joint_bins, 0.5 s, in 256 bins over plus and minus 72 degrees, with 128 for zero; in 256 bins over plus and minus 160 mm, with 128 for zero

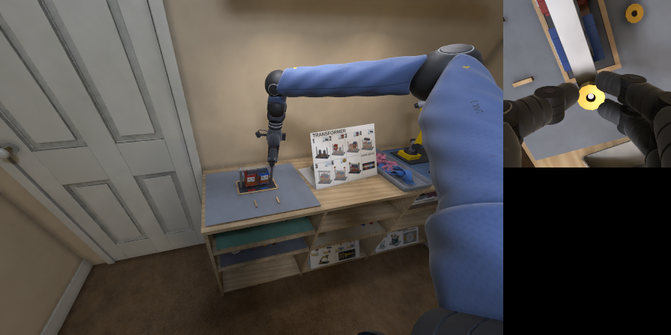R joints 114 40 -112 99 -81 17 169, 797 -269 161, 0 0 -100, 93 -38 0, 16, tips 0 -19 176, 15 17 177, -15 21 178. Torso joints 599. Camera 143 -25 630, 79 -17 -59, -21 -98 0

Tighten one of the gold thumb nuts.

132 127 123 129 131 130 72 42 128 122 129 128 133 128 128 133 128 127
